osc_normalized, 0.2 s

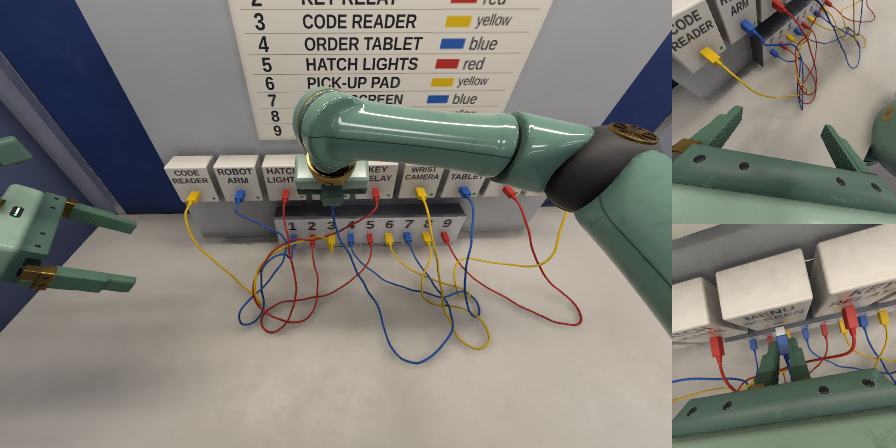R 556 -16 193, 47 -1 -88, -3 -100 0, 14. L 417 286 220, 29 -58 -76, -90 -45 0, 110. Base. Head -3 44. Camera 173 -4 497, 72 -4 -70, -5 -100 0

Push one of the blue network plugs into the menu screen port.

[0.002, 0.004, 0.005, 0.000, 0.000, 0.000, 1.00, 0.000, 0.000, 0.000, 0.000, 0.000, 0.000, -1.00, 0.000, 0.000, 0.000, 0.000, 0.000]
